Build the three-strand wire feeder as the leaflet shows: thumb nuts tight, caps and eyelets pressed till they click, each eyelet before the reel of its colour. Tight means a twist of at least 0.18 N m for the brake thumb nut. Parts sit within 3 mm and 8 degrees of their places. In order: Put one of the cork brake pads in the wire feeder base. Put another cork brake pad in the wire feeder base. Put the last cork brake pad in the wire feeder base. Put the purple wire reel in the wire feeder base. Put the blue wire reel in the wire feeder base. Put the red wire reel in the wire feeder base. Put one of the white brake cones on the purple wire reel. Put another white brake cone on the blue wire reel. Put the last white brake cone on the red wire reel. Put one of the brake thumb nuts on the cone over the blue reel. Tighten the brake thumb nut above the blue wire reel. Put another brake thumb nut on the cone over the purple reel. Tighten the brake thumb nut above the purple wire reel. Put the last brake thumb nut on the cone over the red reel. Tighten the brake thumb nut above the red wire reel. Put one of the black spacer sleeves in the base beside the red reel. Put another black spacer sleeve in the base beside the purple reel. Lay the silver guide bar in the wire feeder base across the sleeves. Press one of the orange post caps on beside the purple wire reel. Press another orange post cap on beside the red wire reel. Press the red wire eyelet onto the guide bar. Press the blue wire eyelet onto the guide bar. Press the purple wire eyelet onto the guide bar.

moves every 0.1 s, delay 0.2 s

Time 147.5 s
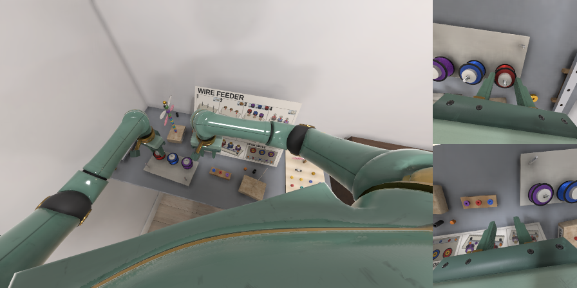C558 R491641321500600500402500519038e563588306 L433649328500600499409500541040e412594260 E485558

hold
R501490501500499500505 L500493499
R501479501501499501500 L500488499
R502466503502498502500 L500489499
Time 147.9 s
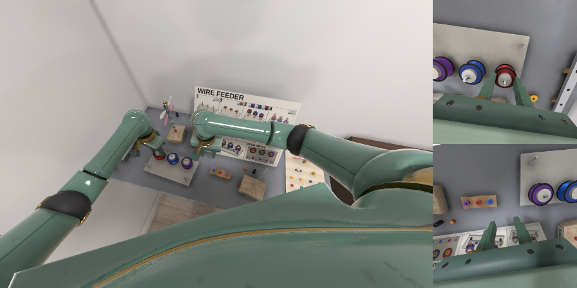C558 R491641321500600500402500519038e563588306 L433649328500600499409500541038e412594260 E485558

R504456504503497502497 L500493500
R506449507504497503500 L500496500
R508447509505496504500
R511447512505495504500
